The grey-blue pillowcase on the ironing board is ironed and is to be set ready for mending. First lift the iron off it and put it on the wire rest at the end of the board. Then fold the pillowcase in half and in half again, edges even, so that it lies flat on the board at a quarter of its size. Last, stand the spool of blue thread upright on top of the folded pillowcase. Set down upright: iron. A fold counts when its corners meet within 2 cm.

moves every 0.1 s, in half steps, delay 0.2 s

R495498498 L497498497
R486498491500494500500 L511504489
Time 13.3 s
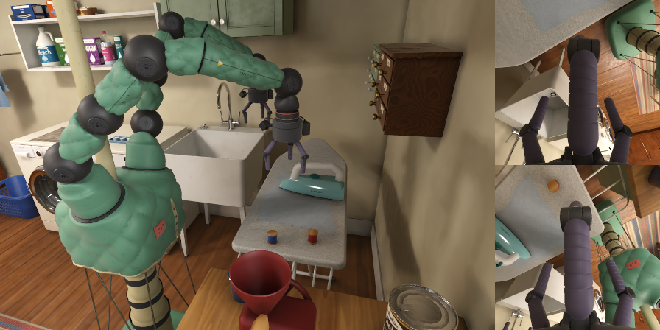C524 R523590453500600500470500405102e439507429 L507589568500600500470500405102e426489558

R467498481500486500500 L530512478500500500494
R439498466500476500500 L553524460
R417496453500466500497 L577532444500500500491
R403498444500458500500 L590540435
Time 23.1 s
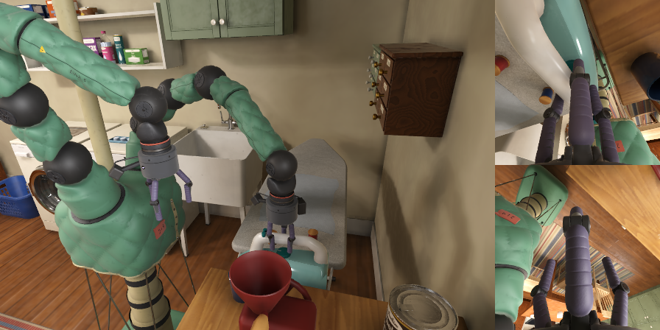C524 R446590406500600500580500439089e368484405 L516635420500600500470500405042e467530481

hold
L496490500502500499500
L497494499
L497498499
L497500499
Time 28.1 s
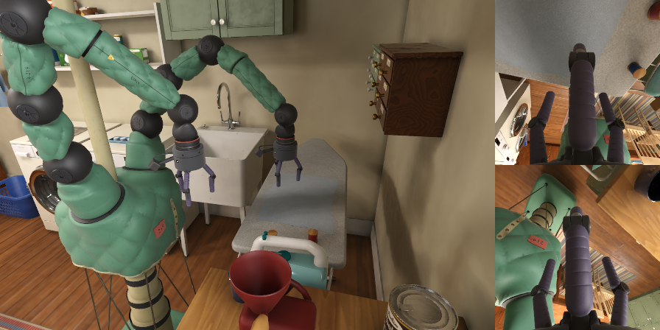C524 R457601439500600499580500439089e390485411 L528624500499600502546502411083e464510530

R564546604502496499500 L516508633504462499500
R572546596502492499500 L516510633502462499503
R581548591503484501500 L518510633502460499500
R588548584503478501500 L518508633503462501504
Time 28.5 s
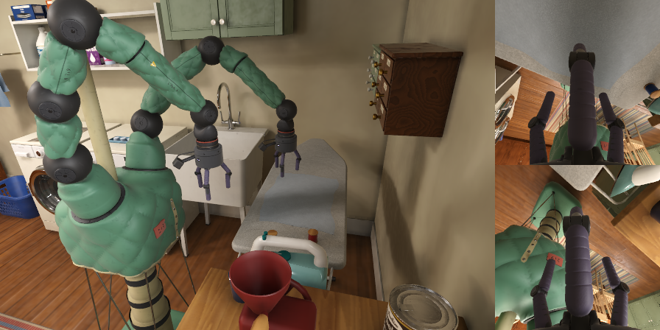C524 R468609458499600499580500440089e408489422 L531626524499600503565502424083e463511541

R594548577501476502500 L518508633503462501500
R599548571501476502500 L518508635502462499500
R604548562501476502500 L516510633502462499500
R605548560501476502500 L515510632502462499500
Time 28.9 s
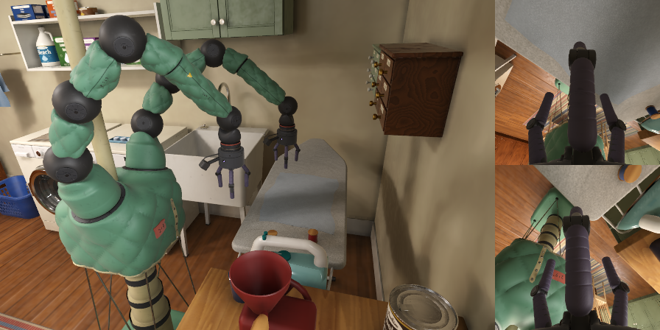C524 R483618473498600499587502450089e426497434 L535628547498600503581503441087e463514551

R606546557500476500500 L516508629504464499500
R597540550500478500500 L514506613504468499503
R579534542500482500500 L510504586502476499500
R553522526502486499500 L504500554502484499500
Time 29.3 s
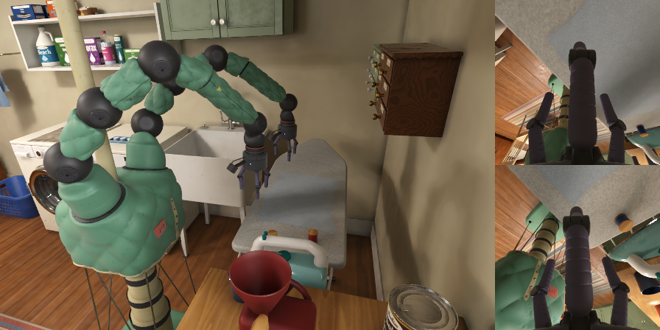C524 R502627484496600498593503463089e441511445 L538630570498600503592503461087e464519560

R526510511
hold
hold
hold
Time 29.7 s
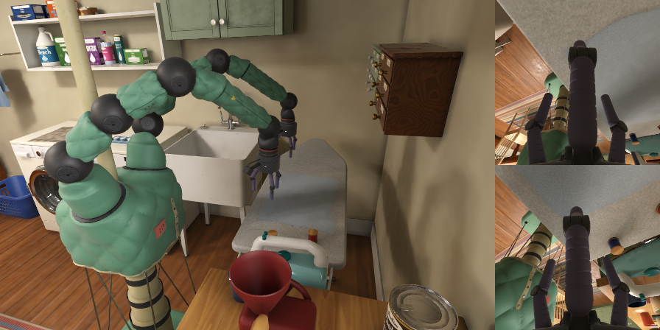C524 R511631489495600498595504470089e448521451 L539631580497600503595503470090e465523564

L497498499500500500500
hold
hold
hold
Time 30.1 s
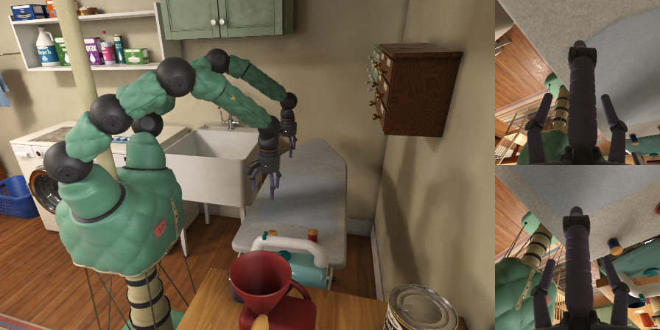C524 R511631489496600499595504470089e448521451 L539631580498600504595503470090e465523564

hold
R497498499
R497502499 L495500498
R497512499e513532510 L495512498e516532502
R497530499e513546510 L496530500e517548504
R497548497e514562509 L497548499e519564503
R497552497e514566509 L497550499e519568503
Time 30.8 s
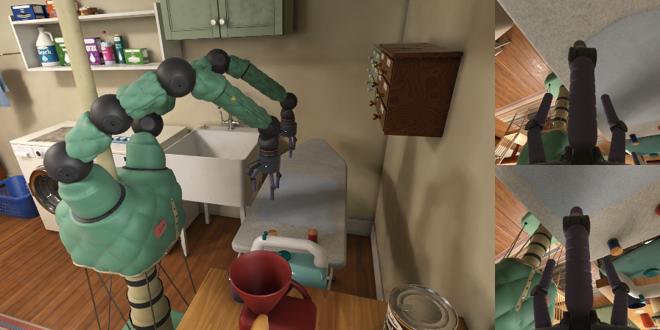C524 R511631489496600499595503470089e448522451 L539631580498600503595503470090e465523564

R495548498e512564508 L497546497e516566502
R495546498e510566509 L495544498e513568501
R496544500e510566509 L495544498e513568501
R497546499e510568509 L497546499e515570500
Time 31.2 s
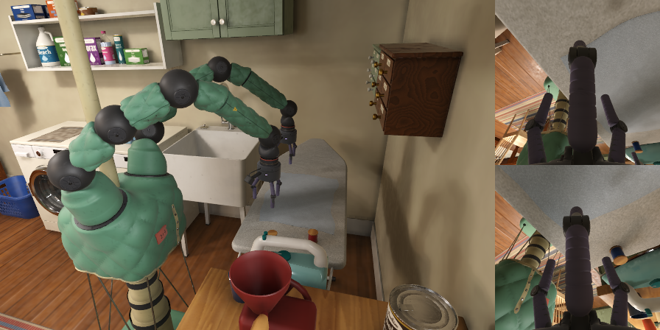C524 R511640489496600499595504470089e449529451 L539640580497600503595503470090e466531564

R497540499e510562509 L497540499e513564501
R495542498e510562509 L497540499e514562503
R497540497e507562508 L497538499e513564501
R495536498e507558508 L497534497e513560501
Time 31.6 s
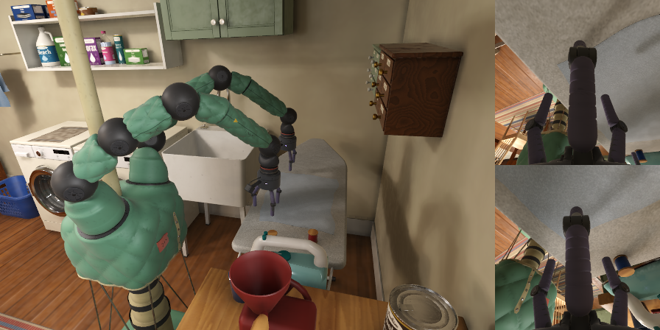C524 R511649489496600499595504470089e449538451 L539649580497600503595504470090e466540564

R497518499e506546509 Le511550500
hold
hold
L496496500
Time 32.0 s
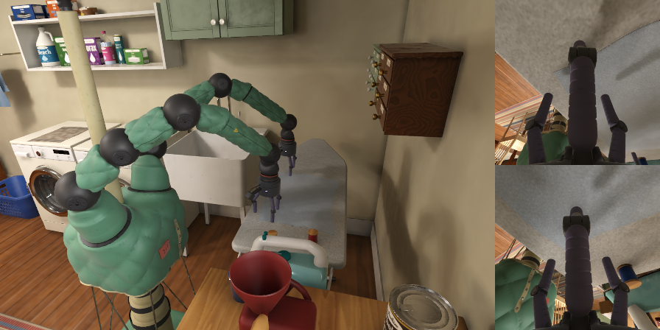C524 R511655489496600499595503470089e449545451 L539655580497600503595504470090e465546564

hold
hold
R497510497 L496508500
R495518498 L494516500
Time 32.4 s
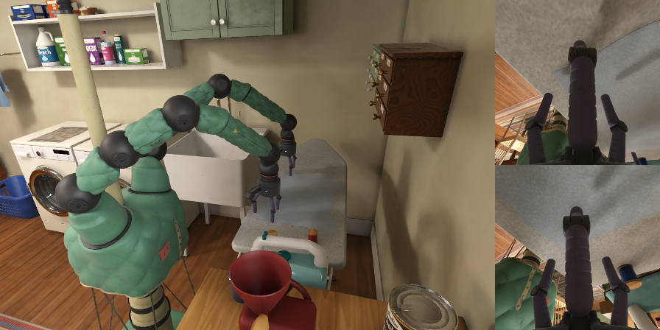C524 R511655489496600499595503470089e448545451 L539655580498600503595503470090e465547564

R495526498 L492524501500498500500
R496524500 L492524501
R495516498
hold
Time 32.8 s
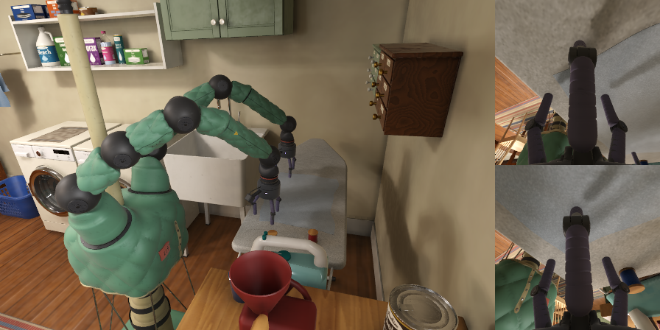C524 R511658489496600499595503470089e449547451 L539658580497600503595503470090e466548564

hold
hold
L497500499
R496502500
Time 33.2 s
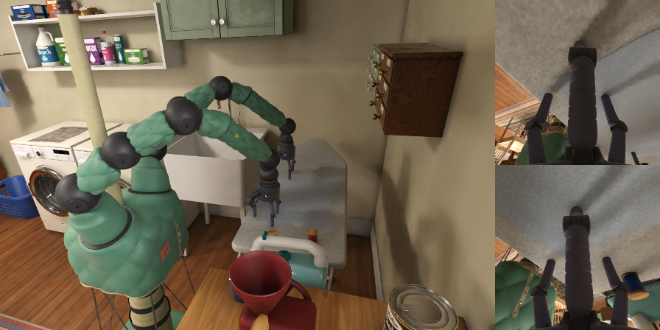C524 R510660489496600499595503470089e450548451 L538660581498600503595503470090e466549565

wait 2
R493502498 L494502500
R482500503 L482502503
R466502507 L467500509
R455500511 L451500513
R449500513 L446500515
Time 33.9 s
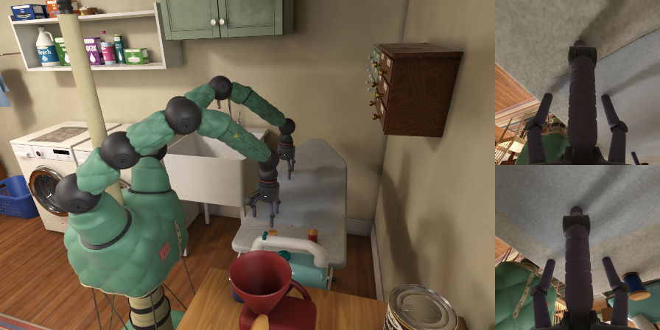C524 R510660489497600499595503470089e449547451 L538660581498600503596503470091e466549565

R448500514 L446500515
R449500513499500503500 L448500514
R449500513 L448498514
R449500513 L448498516
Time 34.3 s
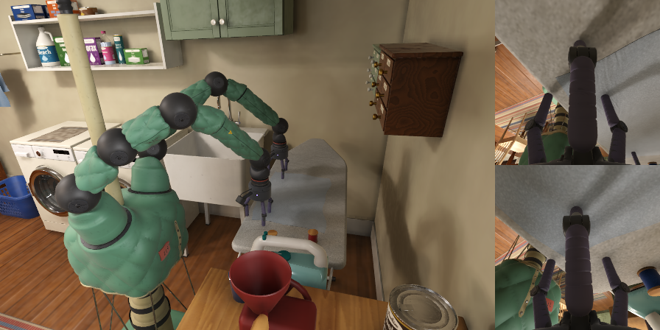C524 R502660492497600499595503470089e446544452 L530660583498600503596503471091e461545567

R451500513 L450498515
R456500513 L454500514
R469500508 L467500509
L482500503
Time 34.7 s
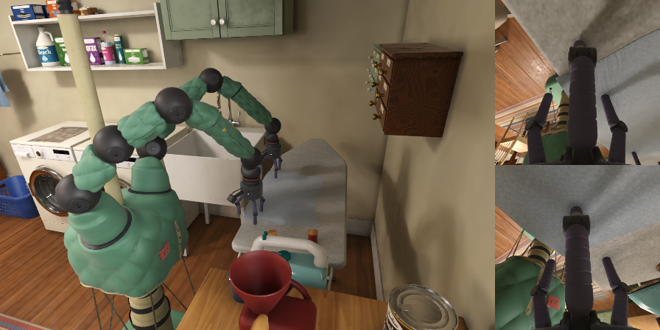C524 R494660494496600499595503470089e443540453 L521660586498600503596503471091e456541568

hold
hold
hold
hold
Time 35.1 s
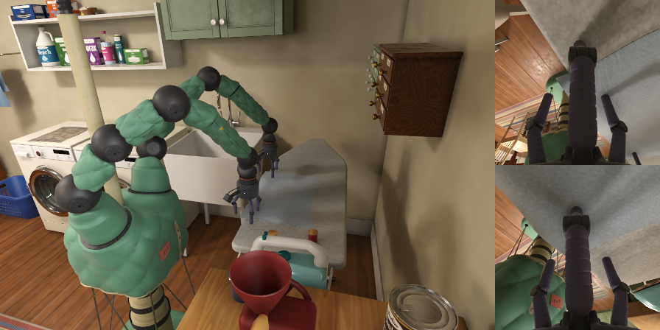C524 R492660495496600499595503470089e442539454 L519660587498600503596503471091e454540569

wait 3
R495502498497500493500 L496500500500502494500
R497504497495500483500 L497500499494502485500
R497504497491498471500 L497502497489502472500
R499502498490498463500 L499502496486502465500
R499502498488498459500 L500500496485502461500
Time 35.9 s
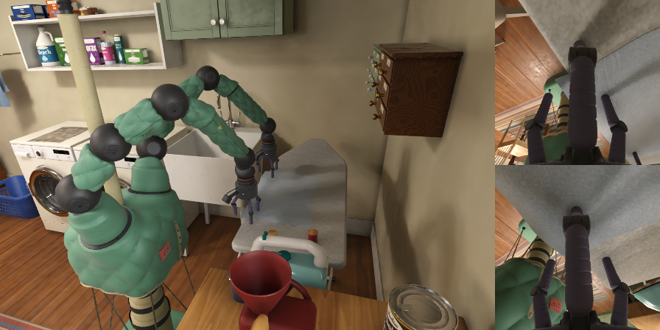C524 R492660495502600497595497470089e441538454 L519660587503600501595497470090e453539569

R501502502488500458500 L503500497486500458500
R501502502489500461500 L504500499487500460500
R501500504490500463500 L504500499488500464500
R503500501491500465500 L502498499489500466500e477524507
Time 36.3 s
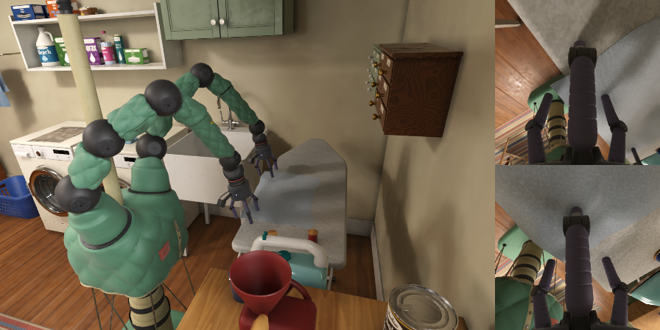C524 R492661495526596491592473472089e436535457 L519661586526596492592473471090e447536572

R503500501489500466500 L503498497489500468500
R503500501489500466500 L503498497491500465500
R504498500488500464500 L506498493490500463500
R505498502488500459500 L507498495488500459500
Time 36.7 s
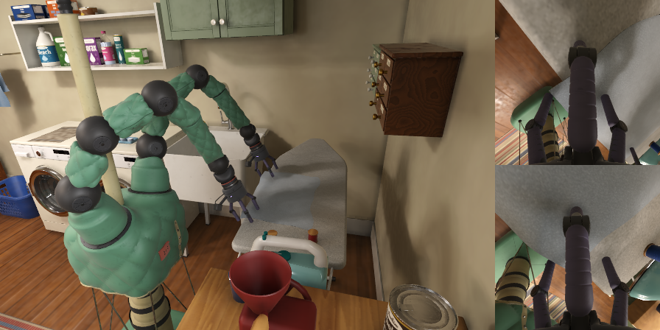C524 R493662495545588485584453474089e432537462 L520662586544589486584453473090e441538573

R505496502489500461500 L506494493488500459500
R501494504491498465495 L505492496491500465494
R501484504493498477500 L501482497493500477500
R496476501497500486489 L497474499497500488488
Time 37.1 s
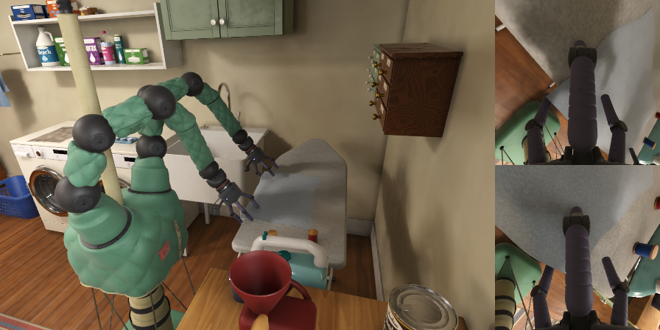C524 R494662496563575480572434478089e429541468 L521662585563575480572434477090e435545571

R494466502 L493466498
R490464502500500500473 L490464497500500500468
R486466503501500504500 L487466501501500504500
R484470504502500506460 L484470502500500506460
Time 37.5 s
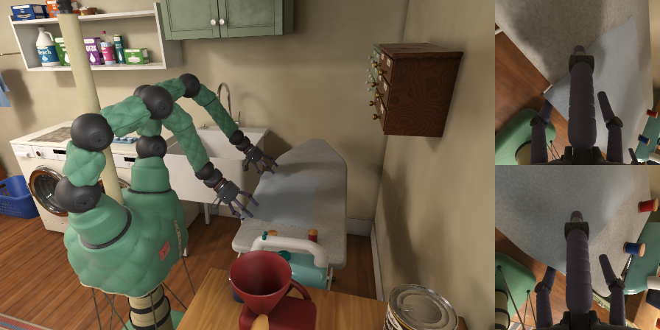C524 R494658497569569478566428480076e427541470 L521658585568570479566428479076e432546569

R486478503503500507460 L486476503503500507460
R486488501503500507462 L486486503503500507461
hold
L494498500
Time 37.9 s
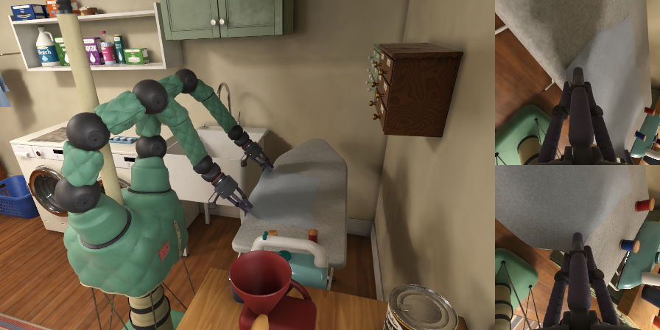C524 R491654498566572479569431479014e424537469 L519653586566573480569431478015e430541568

R497498499 L497496499
R499496498 L499496496
R501496497 L499496496
R501496497 L499496496
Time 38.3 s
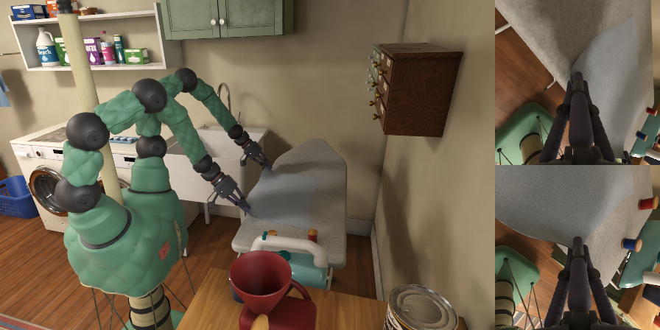C524 R491654498565573480570432479006e423536468 L518654586564574480570433478006e430540568

L499496498
hold
L497496499
hold
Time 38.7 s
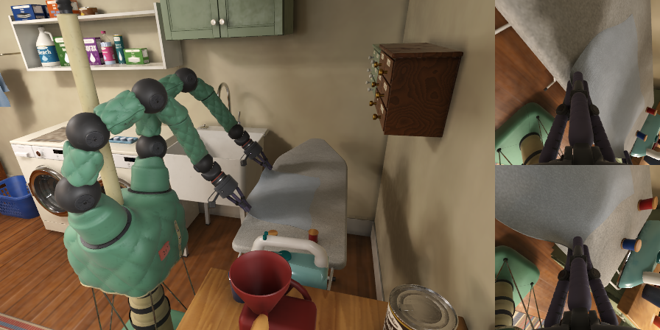C524 R491653498565573480570432479006e423536468 L519653586564574480570433478006e430540568

hold
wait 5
R501478497503500507500 L499476498502502506500
R503458497506500515500 L501456497505500513500
R507438497507500519500 L504436500505500517500
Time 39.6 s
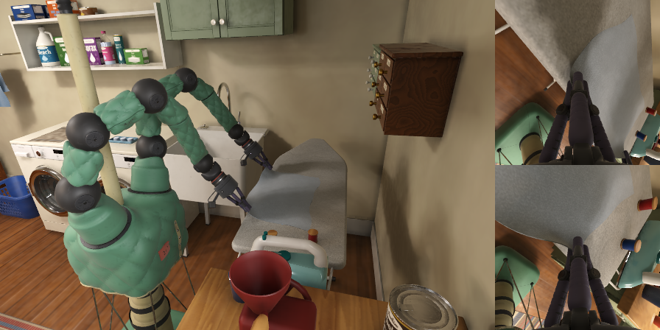C524 R491654498565573480570432479006e424536468 L519653586564574480570433478006e430540568

R507432497506498521500 L503432501505498519500
R515420500506496521500 L500420511504496522500
R519408503504492522500 L496408517504492522500
R521400505507490523500 L492396524505490524500
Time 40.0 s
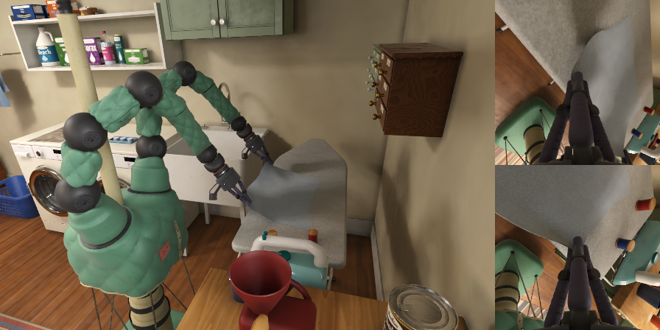C524 R492645497558580482576440477006e422529462 L520645586558580482576440476006e429532567

R524394506505488524500 L489394528507488523500
R524392508507488523500 L488392530507488523500
R524394508505488524500 L488394530507488523500
R520400507504488522500 L489398526506488521500
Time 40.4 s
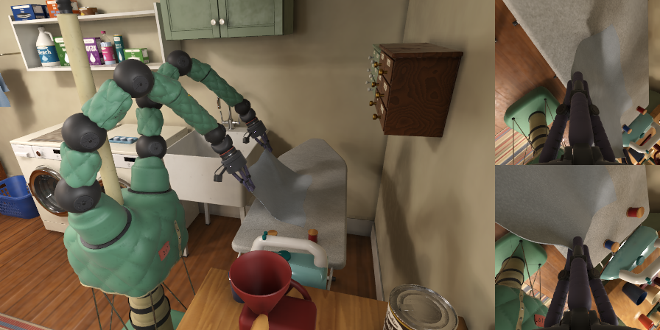C524 R496629498547587488585451479006e419521455 L519628590548587487584451479006e426522565

R515406505504490520500 L491408521504490520500
R508424503503492514500 L492424514503494514500
R504438500 L495438509
R501452497 L495448504
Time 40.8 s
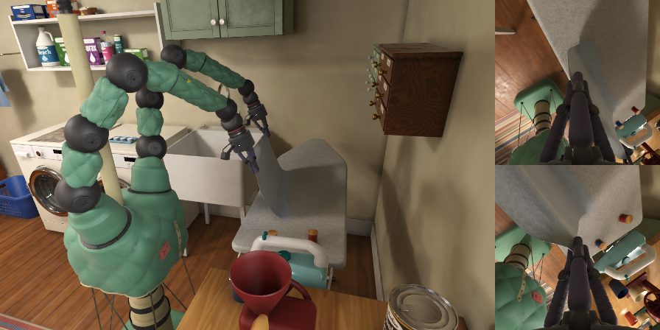C524 R501611500536593493592463484006e418517450 L518611595537593493591463483006e422517562

R501452497 L497452503
R499454496 L498454501
R497456497 L498456501
R497470497 L497470499
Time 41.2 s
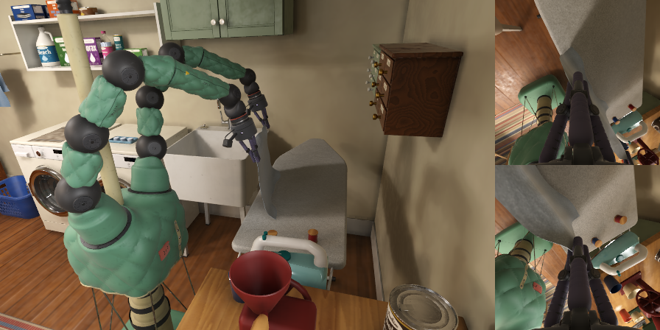C524 R502602500533594495593466485006e416515449 L517602596534594494593466484006e421515561

hold
R497496497 L497494499
hold
hold
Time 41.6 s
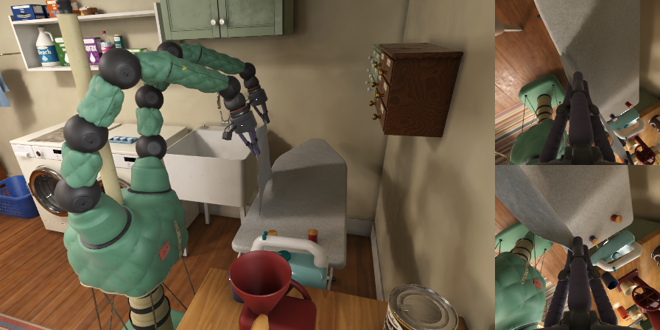C524 R502596501533594495593466485006e415514448 L517596596534594494593466484006e419514560

hold
hold
hold
hold
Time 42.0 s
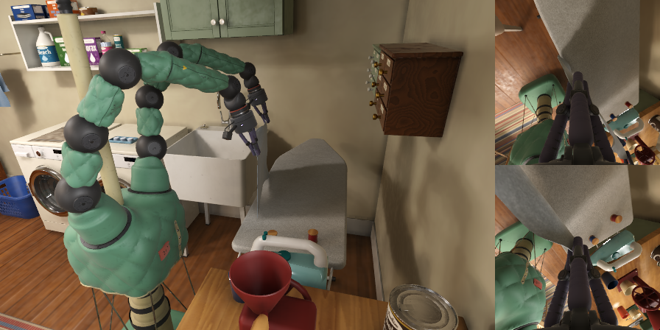C524 R502596501533594495593466485006e415514448 L518596596534594494593466484006e419514560

hold
hold
hold
hold
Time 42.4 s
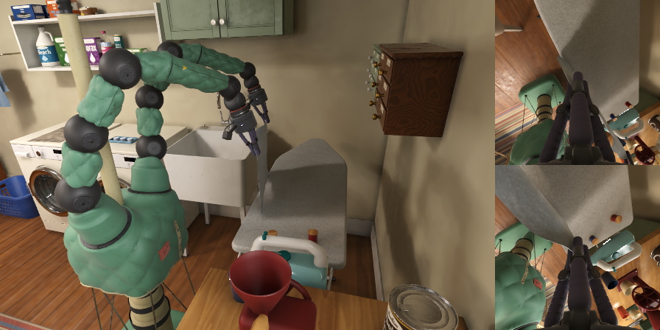C524 R502596501533594495593466485006e415514448 L518596596534594494593466484006e419514560

hold
hold
hold
hold
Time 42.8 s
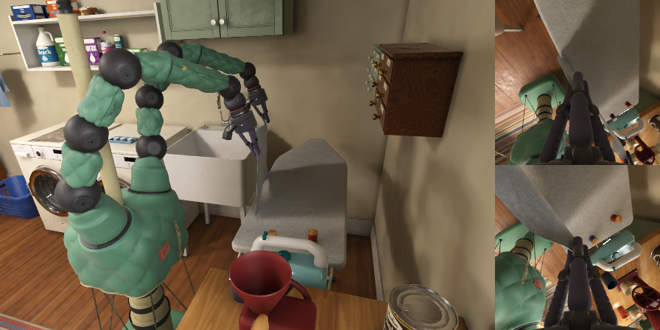C524 R502596501533594495593466485006e415514448 L518596596534594494593466484006e419514560

hold
hold
hold
hold
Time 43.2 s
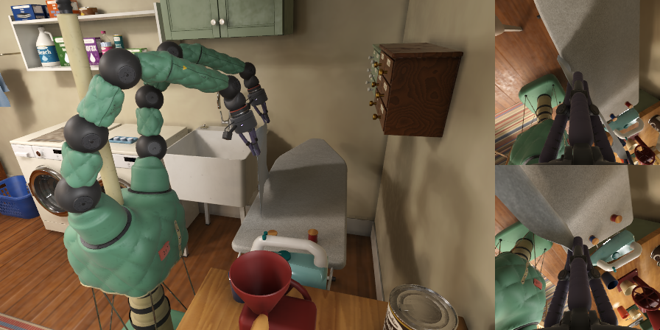C524 R502596501533594495593466485006e415514448 L518596596534594494593466484006e419514560

hold
hold
hold
hold
